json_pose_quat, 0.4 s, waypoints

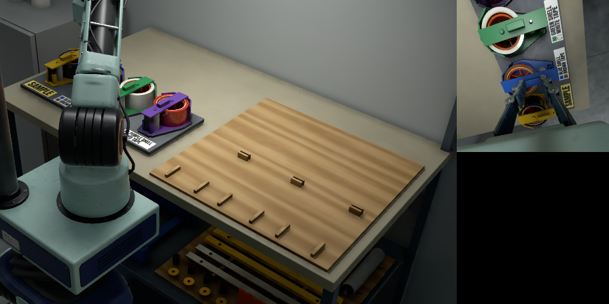R 469 476 109, -1 0 -100, -100 2 1, 37. Base. Camera -630 -768 954, 67 47 -57, 61 -79 7
{"arm": {"position": [0.469, 0.476, 0.109], "rotation": [0.004, 0.701, -0.713, -0.005], "gripper": 0.037}, "base": [0.000, 0.000, 0.000]}

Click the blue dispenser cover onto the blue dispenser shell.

{"arm": {"position": [0.469, 0.476, 0.113], "rotation": [0.005, 0.703, -0.711, -0.005], "gripper": 0.000}}
